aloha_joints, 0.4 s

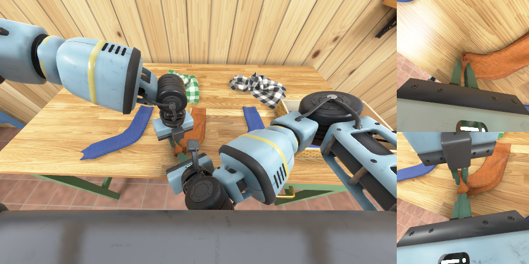R joints 111 10 -106 135 -161 95 101, 381 54 851, 70 36 -61, 45 -89 0, 0. L joints 140 18 -120 107 -76 69 108, 444 85 834, -6 10 -99, 46 -88 -12, 9. Torso joints 354. Base. Head 0 55. Camera 204 0 1244, 57 0 -82, 0 -100 0
[2.437, 0.320, -2.092, 1.872, -1.326, 1.206, 1.881, 0.08, 1.931, 0.167, -1.858, 2.355, -2.813, 1.660, 1.761, 0.00, 0.354, 0.000, 0.000, 0.000, 0.001, 0.960]

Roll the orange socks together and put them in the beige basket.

[2.434, 0.273, -2.093, 1.826, -1.294, 1.256, 1.872, 0.07, 1.931, 0.170, -1.859, 2.357, -2.814, 1.659, 1.761, 0.00, 0.354, 0.000, 0.000, 0.000, 0.001, 0.960]
